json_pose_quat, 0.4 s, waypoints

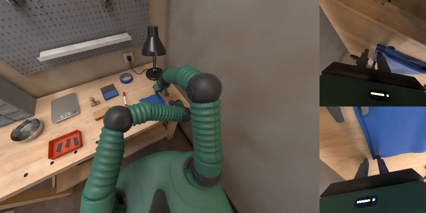R 624 -192 908, 40 8 -91, -19 98 0, 28. L 498 -224 911, 77 0 -64, -19 96 -23, 28. Base. Head -19 57. Camera 98 -24 1542, 52 -18 -84, -32 -95 0
{"right": {"position": [0.624, -0.192, 0.908], "rotation": [0.208, -0.094, 0.973, 0.021], "gripper": 0.028}, "left": {"position": [0.498, -0.224, 0.911], "rotation": [0.417, -0.134, 0.897, -0.064], "gripper": 0.028}, "base": [0.000, 0.000, 0.000], "head": [-0.330, 0.990]}

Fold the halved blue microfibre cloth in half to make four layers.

{"right": {"position": [0.624, -0.192, 0.928], "rotation": [0.207, -0.095, 0.974, 0.019]}, "left": {"position": [0.498, -0.224, 0.928], "rotation": [0.412, -0.134, 0.899, -0.064]}}
